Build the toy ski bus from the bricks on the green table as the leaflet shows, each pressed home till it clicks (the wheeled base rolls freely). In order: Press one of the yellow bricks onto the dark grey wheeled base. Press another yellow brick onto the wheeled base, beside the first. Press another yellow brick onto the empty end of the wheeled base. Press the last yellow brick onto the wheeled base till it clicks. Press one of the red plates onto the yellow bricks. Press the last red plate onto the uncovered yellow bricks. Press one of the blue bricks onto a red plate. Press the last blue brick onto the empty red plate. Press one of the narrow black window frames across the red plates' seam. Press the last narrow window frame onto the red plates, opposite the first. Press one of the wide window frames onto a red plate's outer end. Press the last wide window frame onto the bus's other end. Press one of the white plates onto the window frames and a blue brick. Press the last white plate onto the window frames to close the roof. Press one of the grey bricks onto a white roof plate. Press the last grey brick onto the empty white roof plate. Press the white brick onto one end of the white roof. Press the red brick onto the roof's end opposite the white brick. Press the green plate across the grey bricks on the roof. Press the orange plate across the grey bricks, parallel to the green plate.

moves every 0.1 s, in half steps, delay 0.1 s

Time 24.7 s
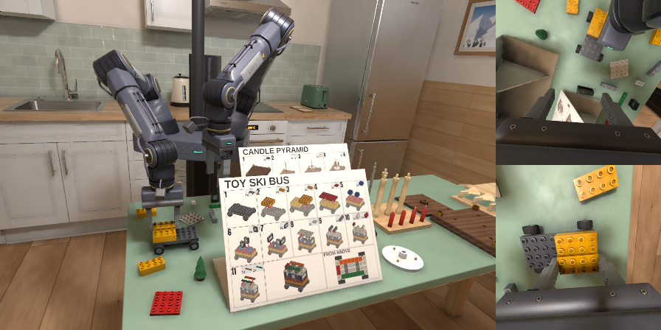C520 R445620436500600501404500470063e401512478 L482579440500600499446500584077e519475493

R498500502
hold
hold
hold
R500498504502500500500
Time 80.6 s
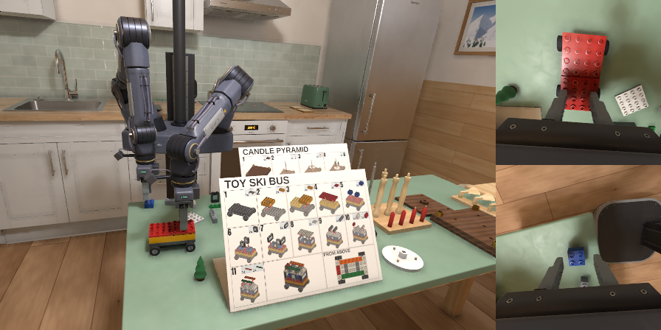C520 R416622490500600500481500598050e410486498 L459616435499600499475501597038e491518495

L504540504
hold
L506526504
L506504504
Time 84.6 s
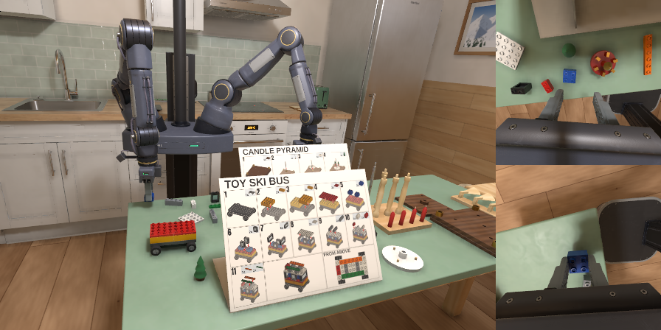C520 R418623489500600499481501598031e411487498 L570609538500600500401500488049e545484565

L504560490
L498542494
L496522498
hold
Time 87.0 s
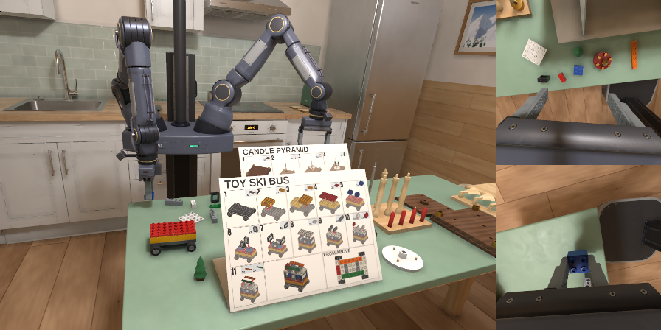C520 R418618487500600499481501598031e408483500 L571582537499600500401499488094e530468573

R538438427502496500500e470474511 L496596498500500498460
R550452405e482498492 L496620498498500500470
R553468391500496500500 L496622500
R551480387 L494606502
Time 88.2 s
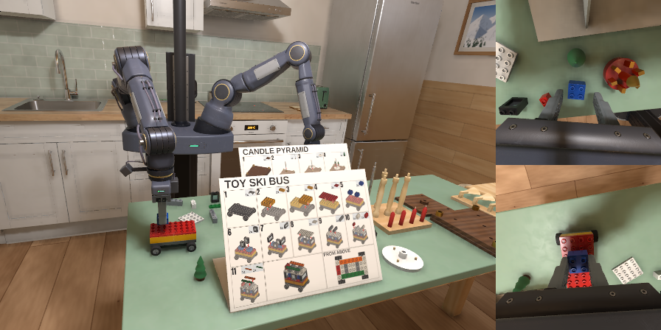C520 R446612432500600501474499597031e411508486 L570622536500600500401500488050e550492561

L498498502
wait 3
R496498502
hold
R496498502
hold
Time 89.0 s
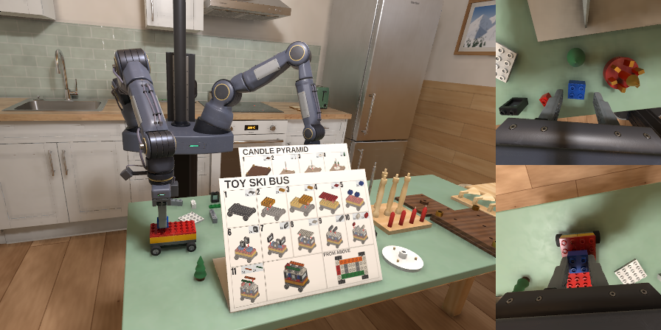C520 R445613432501600500474500597031e411508486 L570622536500600500401500489050e550492561

hold
L502508502500498500500
L506520504
L504528504
L500528502
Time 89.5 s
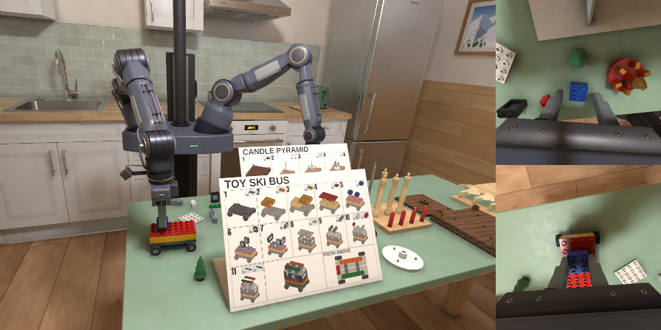C520 R445613432501600500474500597031e411508486 L571626536500600500401500488050e551495560

L500520500
L500512500
hold
hold
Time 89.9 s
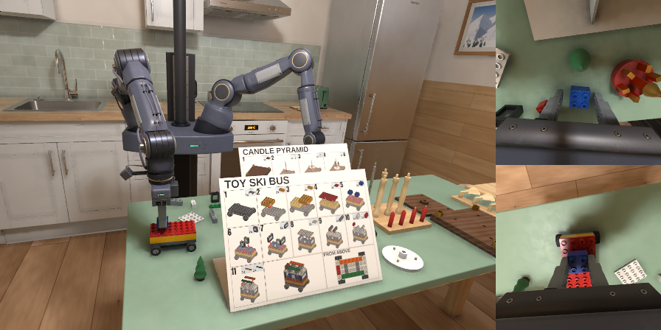C520 R445613432501600500474500597031e411508486 L572630536500600500401500488050e553498559

L498498502500500498460
L498498502500500498460
L498498500500500500460
hold
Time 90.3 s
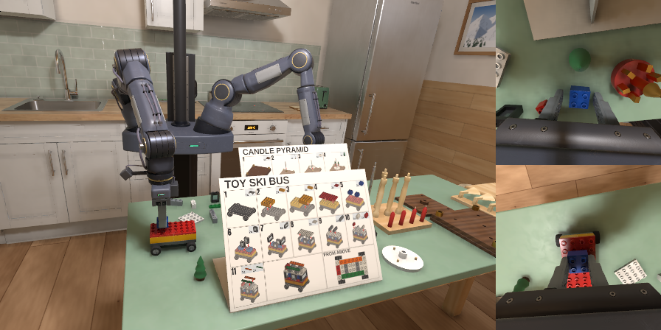C520 R445613432501600500474500597031e411508486 L572630536500600500401500488050e552498558

hold
L498498502500500500461
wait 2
L498496502
L498488502
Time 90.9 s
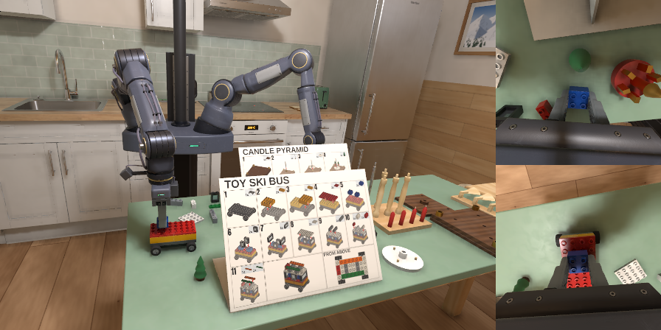C520 R445613432501600500474500597031e411508486 L572630536500600500401500488030e553498558

L500478502
L500468502
L500464502
L498476502
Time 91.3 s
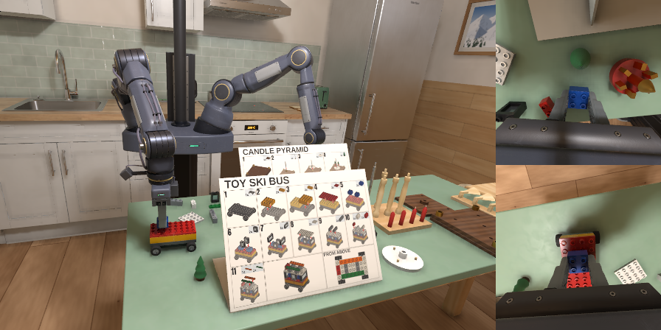C520 R445613432501600500474500597031e411508486 L572625536500600500401500488030e551493560

hold
hold
hold
R494500502 L496474500500498500500
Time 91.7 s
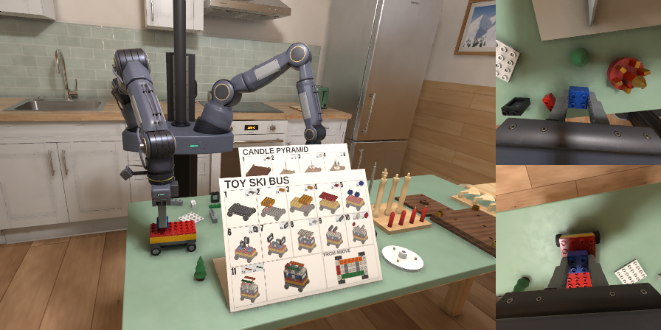C520 R445613432501600500474500597031e411508486 L572623536500600500401500488030e550493561

R492502502 L488448498500496500500
R492504500 L460424489500494500500
R494506500 L427418480500494500500
R496506500 L401430471500494500500
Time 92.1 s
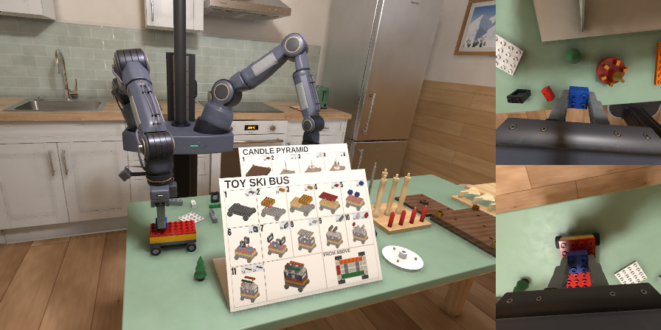C520 R444614431501600500474500597031e410509485 L564609534500600500401500484030e541480562

R496504500 L385452467502492500500
R498502502 L377472463502492500500e449464467
L377482463500492500500e453474463
L389490469500492502500e457482457
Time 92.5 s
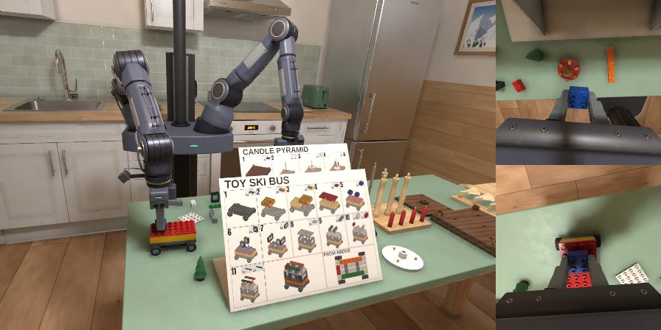C520 R444615431501600500474500597031e411509485 L539602526501600500402501478030e529471555

L405496476500494502500e463488457
L432500486500496500500
L454500493
L478498499
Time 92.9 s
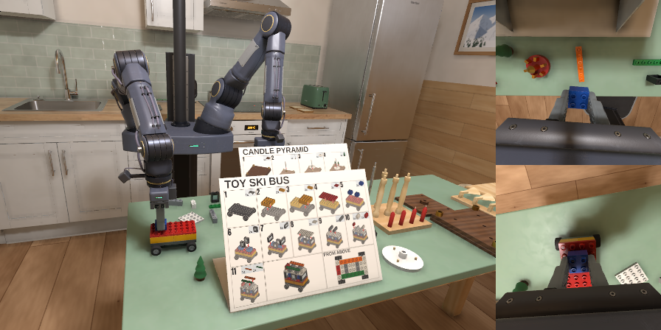C520 R444615431501600500474500597031e411509485 L523602522501600501403501475030e522469547

hold
hold
R498494500
R498490500 L498498500
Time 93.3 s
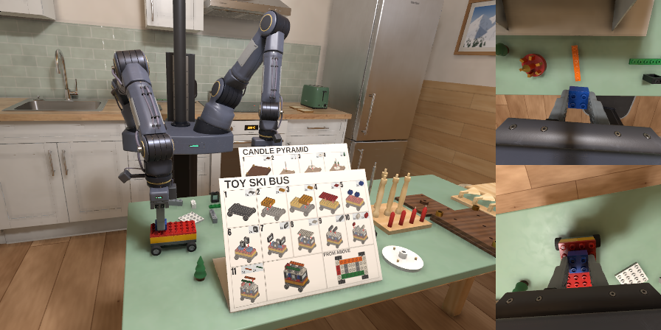C520 R444614431501600500474500597031e411509485 L523602522500600501403501475030e522469547

R500492502
R500498504500498500500
R500504502
R498506500
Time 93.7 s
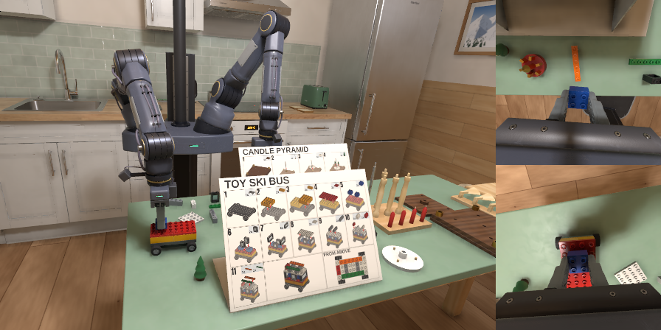C520 R444614431500600500473500596031e411509485 L523602522500600501403501475030e522469547

R498504500
hold
hold
R498500502
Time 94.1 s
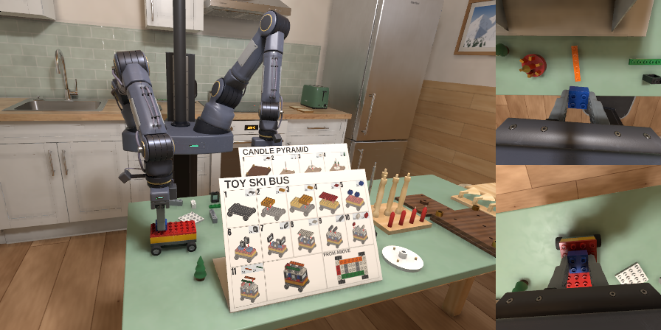C520 R444615431500600500474500596031e411509485 L523602522500600501403501475030e522469547

hold
hold
R498494504
R498492504
R500492504
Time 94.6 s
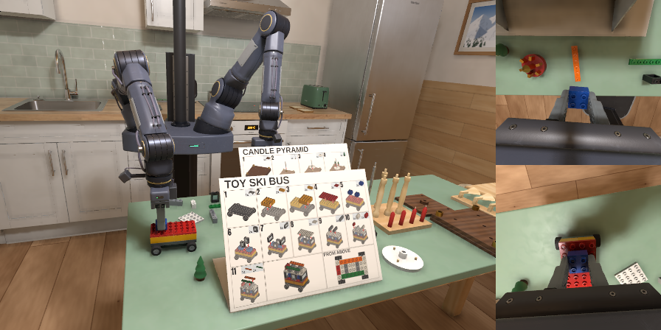C520 R444614432500600500474500596031e411509486 L523602522500600501403501475030e522469547

R500496502500502500500
R500502500
R498508500
hold
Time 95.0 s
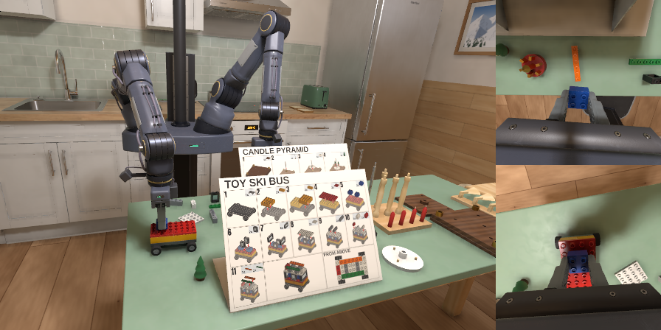C520 R445615431500600500474500597031e411509485 L523602522500600501403501475030e522469547

R498500502
hold
hold
hold
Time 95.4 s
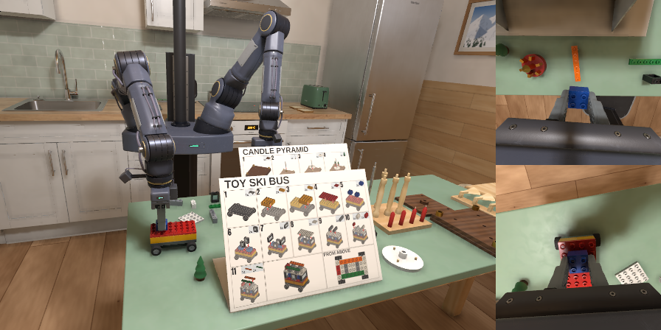C520 R445615432500600500474500597031e411509485 L523602522500600501403501475030e522469547

hold
R498504502
R498508502
R496514502
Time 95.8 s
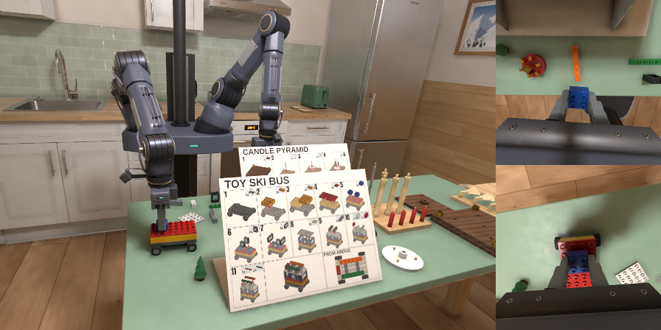C520 R445615432500600500474500597031e411510485 L523601522500600501403501475030e522469547

R496516502
R496516502
R496514502
R496516502
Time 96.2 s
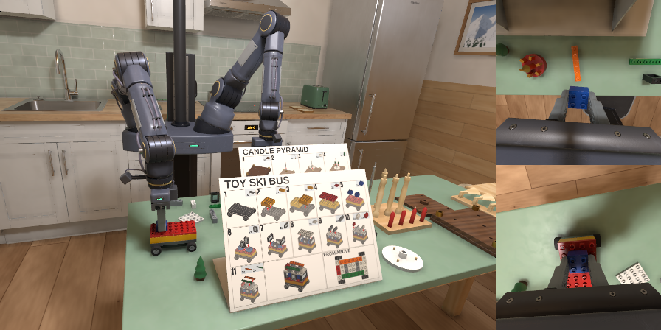C520 R445616431500600500474500597031e411510485 L523602522500600501403501475030e522469547

R496514502
R496508502
R496502502
R498500502
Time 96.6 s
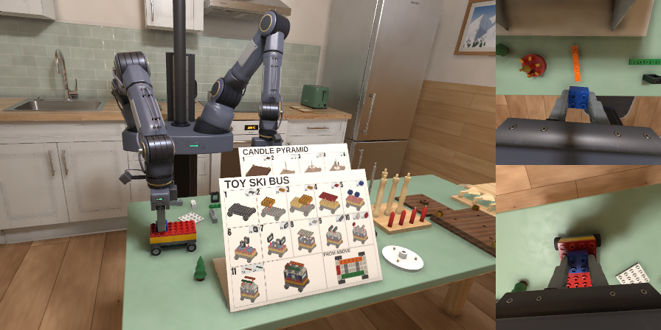C520 R444616431500600500474500597031e411510485 L523602522500600501403501475030e522469547

R498500502
hold
hold
R498500502500500500515
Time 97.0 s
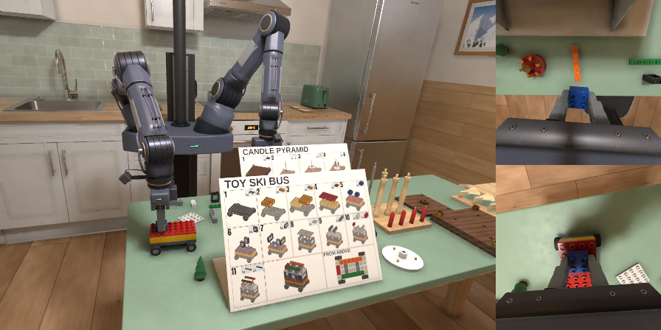C520 R444616431500600500474500597031e411510485 L523602522500600501403501475030e522469547

hold
hold
hold
hold
hold
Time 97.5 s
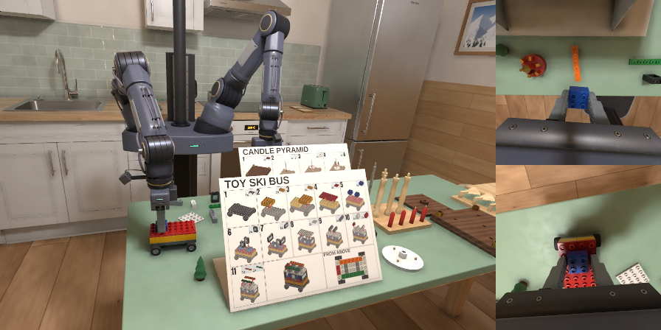C520 R444616431500600500474500597046e411510485 L523602522500600501403501475030e522469547

R498486502 L498486502
R498466502 L500462502
R494452516500488500500e484462508 L496430498500498500500
R491446536500466500500 L490400490
